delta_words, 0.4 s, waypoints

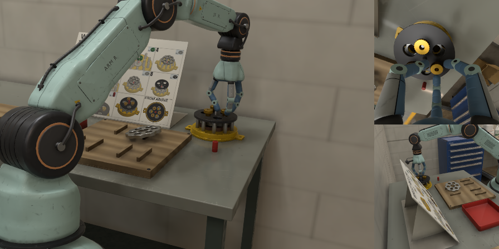R 137 321 1173, 0 100 0, 92 0 -40, 34, tips 0 -26 146, 22 13 146, -22 13 146. Base. Camera 409, 2 31 95, 100 -6 0

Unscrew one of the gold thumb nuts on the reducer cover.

R right 0 cw 55 close 7t500504500i497498500m504498500 B500500500
